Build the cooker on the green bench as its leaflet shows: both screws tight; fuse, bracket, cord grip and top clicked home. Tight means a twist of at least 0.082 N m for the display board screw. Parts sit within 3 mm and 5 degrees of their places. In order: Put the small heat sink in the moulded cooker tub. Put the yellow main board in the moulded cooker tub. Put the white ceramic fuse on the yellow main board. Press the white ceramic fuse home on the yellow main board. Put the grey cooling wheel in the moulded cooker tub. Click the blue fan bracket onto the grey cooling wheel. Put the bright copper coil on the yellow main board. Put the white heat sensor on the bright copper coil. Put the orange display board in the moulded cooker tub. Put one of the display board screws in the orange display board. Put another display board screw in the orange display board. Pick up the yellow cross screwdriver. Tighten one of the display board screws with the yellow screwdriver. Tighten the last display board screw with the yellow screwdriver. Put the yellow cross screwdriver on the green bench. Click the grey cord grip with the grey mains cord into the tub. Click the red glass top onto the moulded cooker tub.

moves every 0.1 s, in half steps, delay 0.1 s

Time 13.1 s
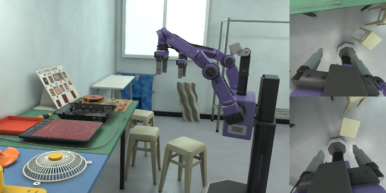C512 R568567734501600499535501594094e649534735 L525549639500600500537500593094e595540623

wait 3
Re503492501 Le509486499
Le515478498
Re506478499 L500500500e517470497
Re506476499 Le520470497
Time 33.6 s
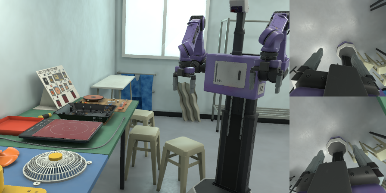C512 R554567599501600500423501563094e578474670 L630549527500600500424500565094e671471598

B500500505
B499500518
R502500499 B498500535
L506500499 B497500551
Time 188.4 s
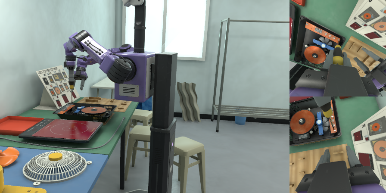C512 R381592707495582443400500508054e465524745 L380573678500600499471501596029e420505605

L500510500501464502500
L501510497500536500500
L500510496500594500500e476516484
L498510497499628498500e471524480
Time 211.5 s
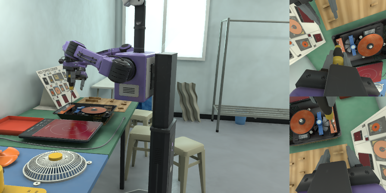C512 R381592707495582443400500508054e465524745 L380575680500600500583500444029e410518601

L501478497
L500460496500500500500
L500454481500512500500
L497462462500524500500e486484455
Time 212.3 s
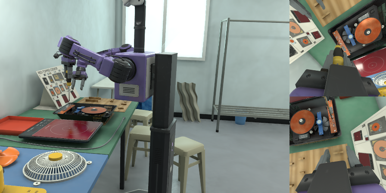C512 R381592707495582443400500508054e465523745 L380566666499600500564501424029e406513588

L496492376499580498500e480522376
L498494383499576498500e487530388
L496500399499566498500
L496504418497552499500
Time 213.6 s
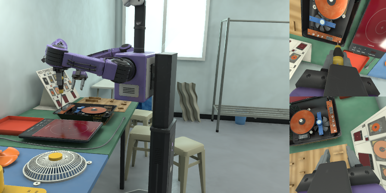C512 R381592707495582443400500508054e465524745 L379571634500600500500500400029e401522553

L498500497498476501500
L496500493498446501500e504488495
L493500488500414500500e506482491
L492498486501396502500e510472489
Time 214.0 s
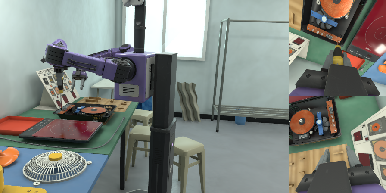C512 R381592707495582443400500508054e465524745 L378571634500600500520500402029e402521553

L491500485500396500500e511468491
L492500486500404500500e511468495
L496500490500410500500e511472498
L499498494500412500500e510472501
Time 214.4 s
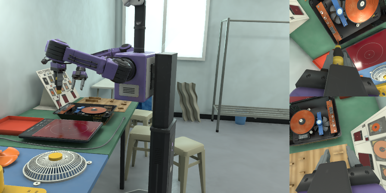C512 R381592707495582443400500508054e465524745 L376571632500600500574500433029e404516552

L502498499500402500500
L502498499500392500500
L502500499500394500500e514464508
L502498499500402500500
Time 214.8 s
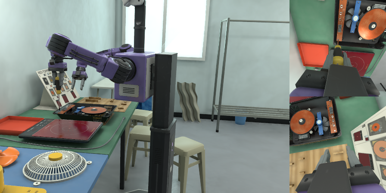C512 R381592707495582443400500508054e465524745 L375571631500600500599500490029e406510552

L502500499500412500500e511474507
L500498500500412500500
L502500499500402500500e514470510
L503498501500392500500
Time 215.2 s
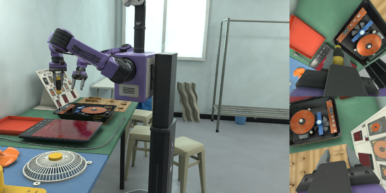C512 R381592707495582443400500508054e465524745 L375571631500600500589500546029e408504554

L503500501500394500500
L502498499501402502500e519466516
L502498499501410502500
L503500501500412500500
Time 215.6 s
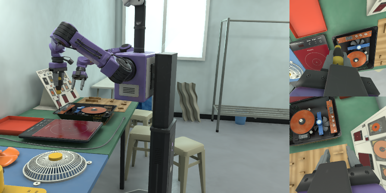C512 R381592707495582443400500508054e465524745 L375571630500600500543501590029e412497556

L501500502500404500500e521470522
L501502502500396500500
L501502502501398502500e524470523
L503502501501410502500
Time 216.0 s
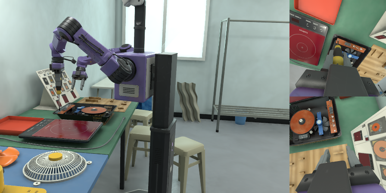C512 R381592707495582443400500508054e465524745 L375572630500600499483500599029e416492560

L502504499500436500500
L499506498500460500500
L500510500500480500500
L500512500
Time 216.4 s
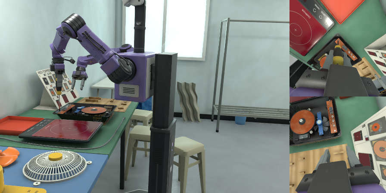C512 R381592707495582443400500508054e465524744 L376573629500600499447500585029e419488564

hold
L500508500
hold
hold
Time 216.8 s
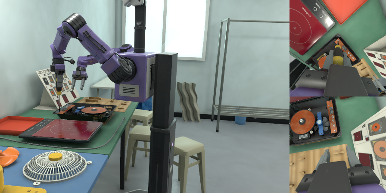C512 R381592707495582443400500508054e465524745 L376573630499600500445500584029e419487565

hold
L499508498500550500500e480522479
L501508497500598500500e469538465
L498508497499632498500e462548458
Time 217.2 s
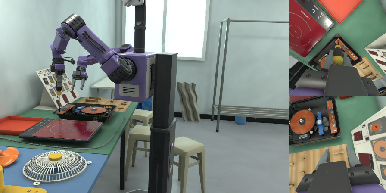C512 R381592707495582443400499508054e465524745 L376573630499600499459500591029e418488564

L497504495499640498500e466548464
L495504496499642498500
L495504496498642501500e470552474
L496506498498642501500
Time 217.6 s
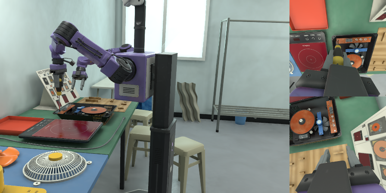C512 R381592707495582443400500508054e465524745 L375574630500600500543500590029e412497557

L496504498498640501500e474552481
L494504499498640501500
L494504499498640501500e477552486
L496504500498640501500
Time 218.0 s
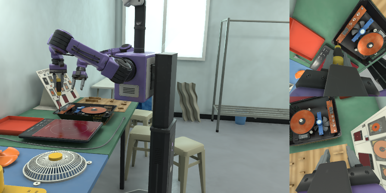C512 R381592707495582443400500508054e465524745 L375574631500600500597500524029e408505553

L496504500500640500500e480550491
L497504502500642500500
L498504501500642500500e484550493
L499504503501642502500
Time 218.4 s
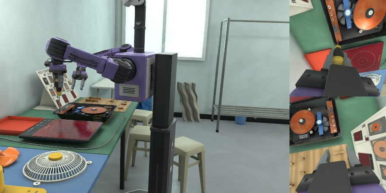C512 R381592707495582443400500508054e465524745 L376574632500600500580500440029e404514552

L501504502501640502500e487552494
L501504502500640500500
L501504502500640500500
L500504500500642500500e491546501
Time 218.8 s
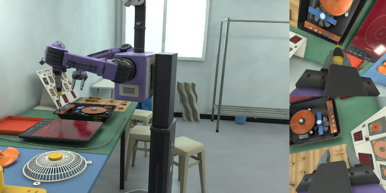C512 R381592707495582443400500508054e465524745 L377574631500600500505500400029e402522551

L500504500500642500500
L500504500500640500500e492554503
L502504499500640500500
L502504499500640500500e494554509
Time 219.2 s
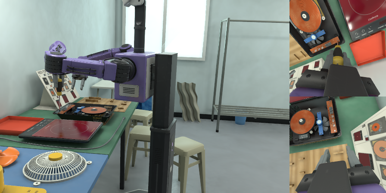C512 R381592707495582443400500508054e465524745 L377574631500600500426500432029e400530552

L502504499500634500500
L499504498500592500500
L499504498500546500500
hold
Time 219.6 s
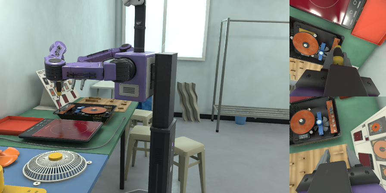C512 R381592707495582443400500508054e465523745 L377574630500600500400500494029e400538553

hold
hold
L500498500
L500494500500492500500
L500492500500452500500
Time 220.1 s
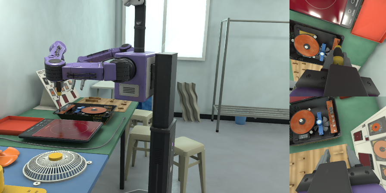C512 R381592707495582443400500508054e465523745 L376574630500600500400500500029e400538553

L500492500500404500500e503464493
L500494500500372500500e504456495
L497496499500362500500
L497496499500360500500e507452496
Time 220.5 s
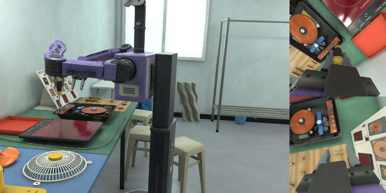C512 R381592707495582443400500508054e465524745 L377573630500600500417500444029e400533552

L497498499501360502500
L499498498501360502500e508458497
L499498498500360500500
L499498498500360500500e510458501
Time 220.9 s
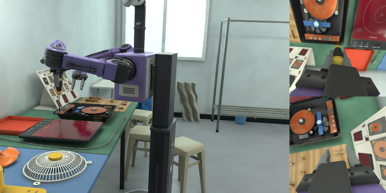C512 R381592707495582443400500508054e465524745 L377573631499600500490500400029e402524551

L499498498500360500500
L499498498500362500500e513458502
L501498497500362500500
L501498497500360500500e515458505
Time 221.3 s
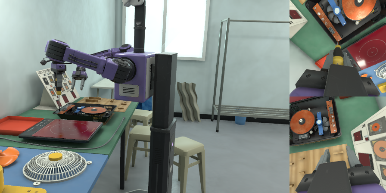C512 R381592707495582443400500508054e465524745 L376573632499600500562500422029e404516552

L501498497501360502500
L501500497501360502500e517456508
L502498499500360500500
L503498498502360499500e521454515
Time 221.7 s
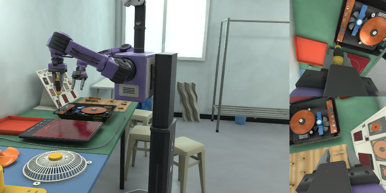C512 R381592707495582443400500508054e465524745 L375573631499600500600501509029e407508553

L503498501500360500500
L504498500501360502500e524454520
L503498501501360502500
L503498501501360502500e527456525
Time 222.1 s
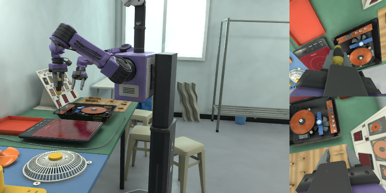C512 R381592707495582443400500508054e465524745 L375573631499600499565501576029e411499556

L503500501502360499500
L501500502502362499500
L501502502500370500500e533460538
L498506501500410500500
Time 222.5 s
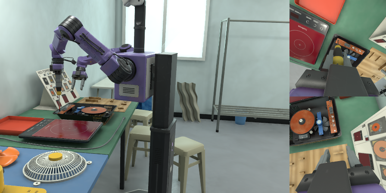C512 R381592707495582443400500508054e465524745 L375573630500600500482500598029e417490562

L500510500501464502500
L499508498500536500500
L498506497500594500500e473530472
L498506497498628501500
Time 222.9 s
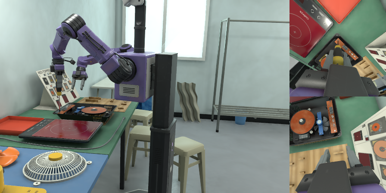C512 R381592707495582443400500508054e465524745 L376574630500600500453500588029e419488565

L497506495500640500500e464550461
L495504496500642500500
L495504496500642500500e467554466
L496504498498642501500
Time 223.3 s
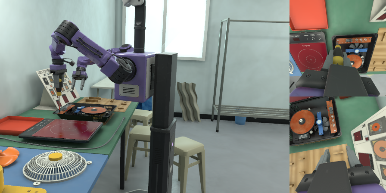C512 R381592707495582443400500508054e465524745 L375574630500600500533500595029e413496558

L496504498498642501500e471554476
L494504499498642501500
L493504497500642500500e477554481
L494504499500642500500
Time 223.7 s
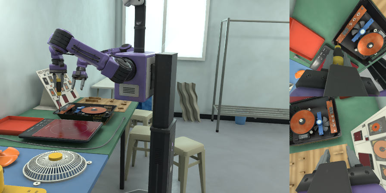C512 R381592707495582443400500508054e465523745 L375574631500600500597500524029e408505554

L496506500501642502500e481552488
L498504501499642503500
L498504501499642503500e483552492
L498504501501642502500
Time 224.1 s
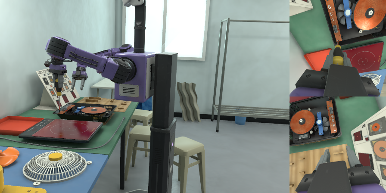C512 R381592707495582443400500508054e465524745 L376574632500600500580500441029e404513552

L498504501500642500500
L498504501500642500500e489546497
L501504502500642500500
L501504502500642500500e491552496
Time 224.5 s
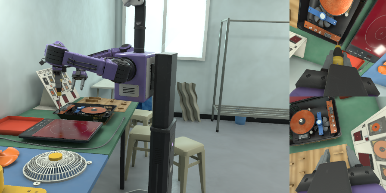C512 R381592707495582443400500508054e465524745 L377574631500600500505500400029e402521552

L503504501500642500500
L502504499500642500500e493552500
L502504499502642499500
L502504499499640498500e496554500
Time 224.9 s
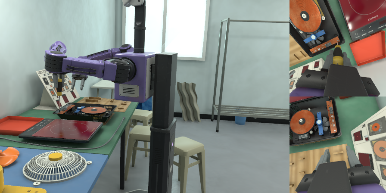C512 R381592707495582443400500508054e465524745 L377574631499600499434499425029e401529552

L503504498499632498500
L501504497500592500500
L501504497502548499500
hold
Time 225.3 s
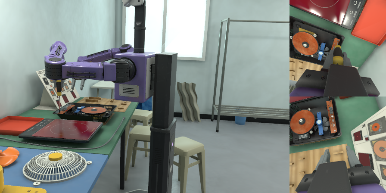C512 R381592707495582443400500508054e465524745 L377574630499600500400499496029e400536552

hold
hold
L500498500499500498500
L500494500499492498500
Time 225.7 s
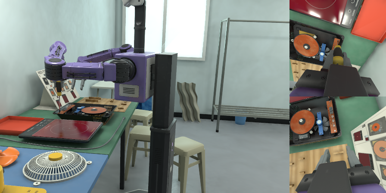C512 R381592707495582443400500508054e465524745 L377574630499600500400499500029e400537552

L500492500500452500500e499480503
L500492500500406500500e502466499
L500494500500372500500e504458495
L497498499500362500500
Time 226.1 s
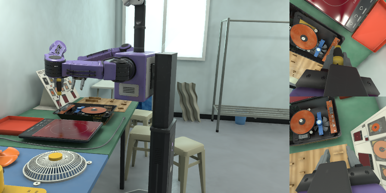C512 R381592707495582443400500508054e465523744 L377573630500600500407500464029e400534552

L496498500501360502500e507454496
L496498500501360502500
L499498498501360502500e510454496
L498498497500360500500
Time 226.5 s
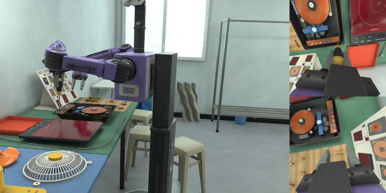C512 R381592707495582443400500508054e465524744 L377573631499600500469500405029e401526552

L500498496500360500500e510460501
L498498497500360500500
L499498498500360500500
L499498498500360500500e515456505
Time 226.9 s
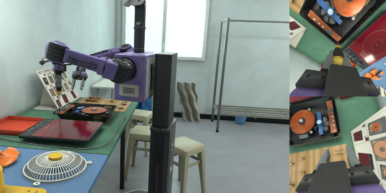C512 R381592707495582443400500508054e465524745 L376573631499600500553500416029e403518551

L501498497501362502500
L502498496501362502500e517458504
L502498496500360500500
L503498498502360499500e520454513
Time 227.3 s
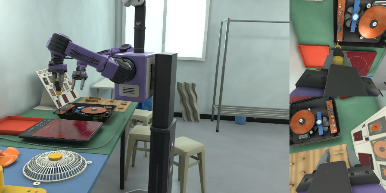C512 R381592707495582443400500508054e465524744 L375573631499600500599501487029e406509552

L502498499500360500500
L503500501500360500500e523454519
L503498501500360500500
L503498501501360502500e526454524
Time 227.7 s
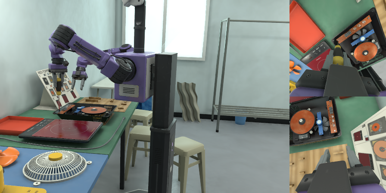C512 R381592707495582443400500508054e465524744 L375573631500600499580501560029e410500556

L503498501501360502500
L503498501501360502500e532456532
L503500501500360500500
L501502502500370500500
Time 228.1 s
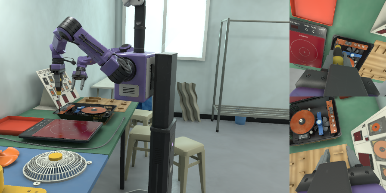C512 R381592707495582443400500508054e465524745 L375573630500600500504500600029e416492561

L500506500500410500500e521476527
L500510500501464502500
L501510497500536500500
L500508496500594500500e472532470
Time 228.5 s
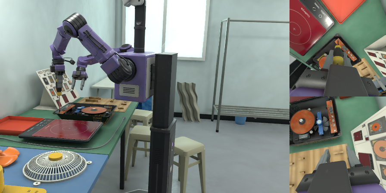C512 R381592707495582443400500508054e465524744 L376574630500600500448500586029e420487566

L497508495499628498500e464544461
L497508495497640499500e462550462
L495506496497642499500e465552465
L498506497498642501500
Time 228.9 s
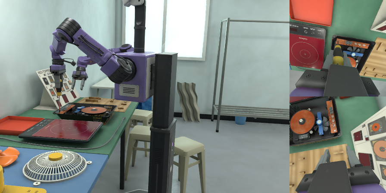C512 R381592707495582443400500508054e465524745 L375574630500600500522500598029e415493560

L496504498498642501500e470552474
L496504498498642501500
L494504499499642498500
L494504499500642500500e476552484
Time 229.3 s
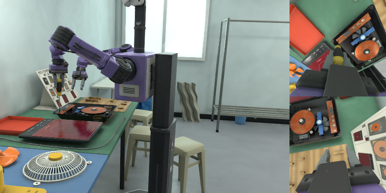C512 R381592707495582443400500508054e465524745 L375574631500600500589500546029e409502555

L496504500500642500500
L496504500500642500500e478554488
L496504500500642500500
L498506501501644502500e482552490
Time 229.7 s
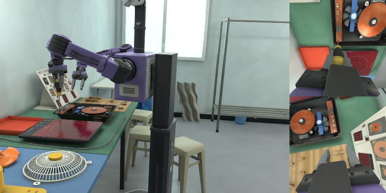C512 R381592707495582443400500508054e465524745 L376574631500600500596500471029e406510553

L498506501501642502500
L498506501501642502500e485552495
L499506503500642500500
L499506503500642500500e489550497
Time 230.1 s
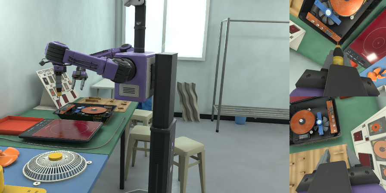C512 R381592707495582443400500508054e465524745 L377574631500600500528500404029e403518552

L501506502500642500500
L501506502502642499500e490554499
L502506499502642499500
L502506499502642499500e492554503
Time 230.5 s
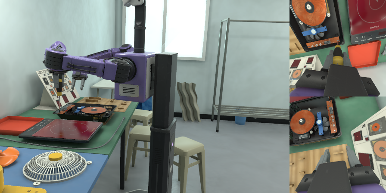C512 R381592707495582443400500508054e465524745 L377574631499600499443499418029e401526552

L502506499502642499500
L502506499500634500500
L501506497500594500500e498536501
L499506498500548500500
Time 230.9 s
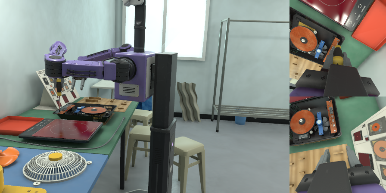C512 R381592707495582443400500508054e465523745 L377574630499600500401499488029e400534552

L499506498
hold
hold
L500498500
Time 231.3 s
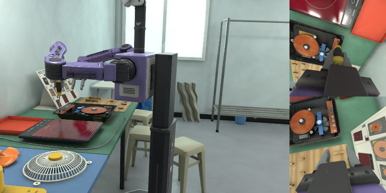C512 R381592707495582443400500508054e465524745 L377575630499600500400499500029e400536552

L500492500499492498500
L498492501499452498500
L498492501500406500500e502466499
L497494499501374502500e504460495
